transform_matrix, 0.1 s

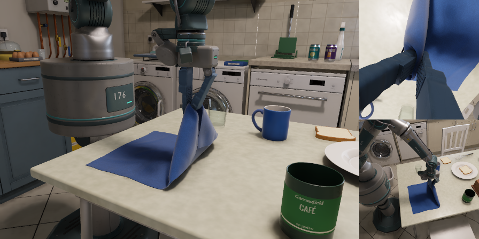R 551 -189 135, 0 0 -100, -100 -5 0, 2. Camera 852 -750 294, -49 83 -28, 86 51 1
matrix: 0.046 -0.999 -0.004 0.551 -0.999 -0.046 0.000 -0.189 -0.001 0.004 -1.000 0.135; gripper: 0.002

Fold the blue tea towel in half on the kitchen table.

gripper: 0.000
